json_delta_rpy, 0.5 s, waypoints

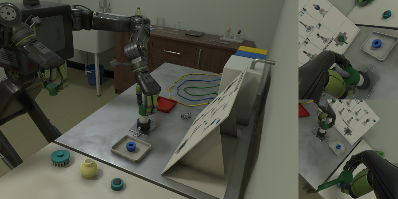R 341 -232 224, -1 0 -100, 97 26 -1, 31, tips 15 23 124, 24 67 125, 6 69 125, -10 43 56, -22 42 51. L 544 13 89, 0 -1 -100, -91 42 0, 38, tips 15 -21 124, 24 -74 125, 7 -74 125, -10 -43 56, -22 -42 51. Base. Camera 910 -747 563, -37 81 -46, 89 45 7

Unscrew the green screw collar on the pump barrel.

{"right": {"position": {"x": 0.4, "y": -0.2, "z": -0.1}, "grip": 0.16, "thumb": {"thumb_x": 1.5, "thumb_y": 18.1, "thumb_z": -4.1}, "index": {"index_x": -2.0, "index_y": -9.3, "index_z": -2.1}, "middle": {"middle_x": -0.1, "middle_y": -7.8, "middle_z": -2.5}, "ring": {"ring_x": -0.1, "ring_y": 0.2, "ring_z": -0.1}, "little": {"little_x": 0.4, "little_y": 0.0, "little_z": -0.1}}, "left": {"position": {"x": 2.4, "y": 1.6, "z": 2.6}, "rotation": {"roll": 0.5, "pitch": -0.3, "yaw": 26.1}, "grip": 0.24, "thumb": {"thumb_x": 1.6, "thumb_y": -25.2, "thumb_z": -6.6}, "index": {"index_x": -1.0, "index_y": 9.9, "index_z": -2.0}, "middle": {"middle_x": -0.3, "middle_y": 11.5, "middle_z": -3.3}, "ring": {"ring_x": 0.2, "ring_y": 0.5, "ring_z": 0.2}, "little": {"little_x": 0.7, "little_y": 0.9, "little_z": 0.5}}, "base": {"forward": 0.1, "left": 0.0, "turn_left": 0.0}}
